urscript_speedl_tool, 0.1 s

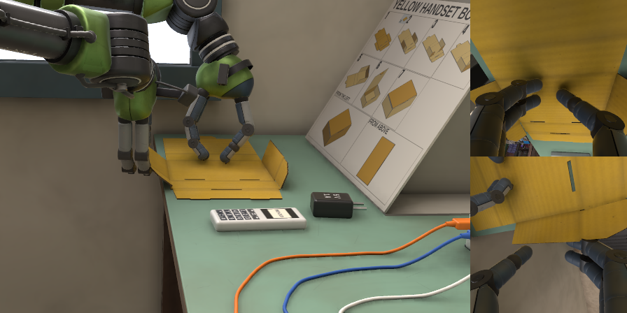R -125 259 1009, 2 88 47, -4 47 -88, 41, tips 0 -29 146, 12 29 147, -12 28 146. L -20 272 1081, -10 96 -28, 99 7 -10, 18, tips 0 18 145, 12 -16 146, -12 -17 147. Base. Camera 293, 1 25 97, 100 -4 0

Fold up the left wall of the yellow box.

speedl(in_tool([0.091, -0.033, -0.028, 0.00, 0.00, 0.00]), a=5) # right
rq_move(174) # right
set_thumb([0.000, 0.000, 0.000]) # right
set_index([0.000, 0.000, 0.000]) # right
set_middle([0.000, 0.000, 0.000]) # right
speedl(in_tool([0.000, 0.000, 0.000, 0.00, 0.00, 0.00]), a=5) # left
rq_move(219) # left
set_thumb([0.000, 0.000, 0.000]) # left
set_index([0.000, 0.000, 0.000]) # left
set_middle([0.000, 0.000, 0.000]) # left
set_base([0.000, 0.000, 0.00])
